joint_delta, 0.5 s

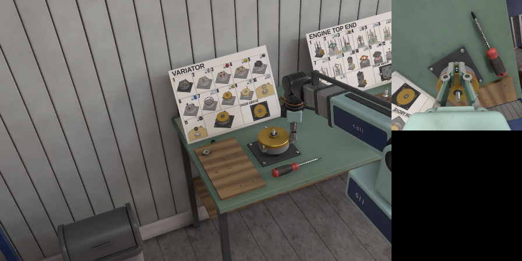R joints 89 76 60 60 0 -76 -59, 55 -564 66, 0 0 -100, 51 86 0, 8. Torso joints 673. Base. Camera 714 546 1120, -20 -76 -62, -94 33 -11

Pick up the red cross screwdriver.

R499502500500500498501515
